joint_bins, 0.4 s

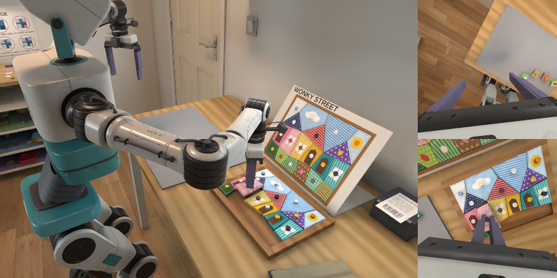R joints 81 69 -83 99 -94 89 68, 446 -392 841, 0 -1 -100, -61 -79 1, 13. L joints 117 66 -84 121 -64 109 -89, 332 280 1045, 0 0 -100, 50 -87 0, 128. Torso joints 304. Base. Camera -94 -908 1451, 50 69 -52, 81 -59 0

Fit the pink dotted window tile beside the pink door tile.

126 128 127 128 127 125 128 1 128 128 128 128 128 128 128 255 128 128 128 128
